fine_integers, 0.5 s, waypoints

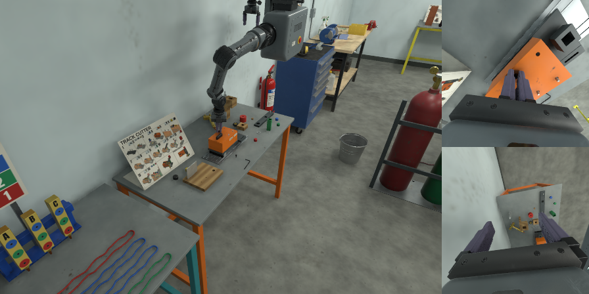R 340 -218 643, 0 0 -100, -100 0 0, 94. L 181 463 136, 1 1 -100, -85 -53 -1, 9. Base. Camera -689 1750 1079, 46 -68 -57, -84 -55 -1
34045,-21849,64309,-22184,22221,-34,9400,18055,46346,13609,-27334,15233,-50,947,0,0,0

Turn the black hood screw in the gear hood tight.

34017,-21853,64277,-22184,22222,-31,9400,18066,46358,13712,-24933,19012,-54,2447,-3,3,1
